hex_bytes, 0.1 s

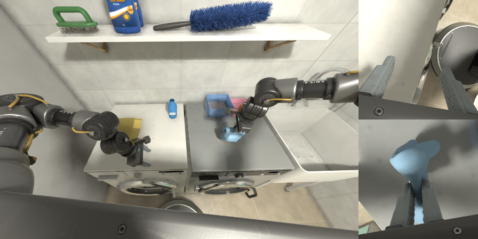R 313 545 387, 2 99 17, 12 -17 98, 12. L -156 582 240, 36 92 12, 14 7 -99, 64. Base. Head 5 50. Camera 1007, 0 77 64, 100 0 0

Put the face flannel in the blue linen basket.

7A17D87FB8007FC821EA07FA8037F78008008006AC800800831800800
